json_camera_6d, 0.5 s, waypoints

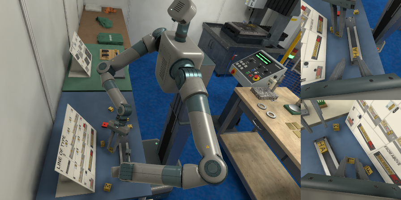R -240 297 1162, -34 92 20, -89 -39 25, 29. L -150 383 1028, -22 32 92, 97 -2 24, 46. Camera 1910, 14 -75 -64
{"right": {"position": [-0.240, 0.297, 1.162], "rotation": [-0.302, 0.091, -0.949, -0.889, -0.385, 0.246], "gripper": 0.029}, "left": {"position": [-0.150, 0.383, 1.028], "rotation": [-0.091, -0.947, 0.308, 0.972, -0.017, 0.235], "gripper": 0.046}}

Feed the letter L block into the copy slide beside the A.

{"right": {"position": [-0.197, 0.247, 1.202], "rotation": [0.036, 0.188, -0.981, -0.989, -0.136, -0.062], "gripper": 0.018}, "left": {"position": [-0.150, 0.382, 1.028], "rotation": [-0.091, -0.947, 0.309, 0.972, -0.017, 0.236], "gripper": 0.046}}
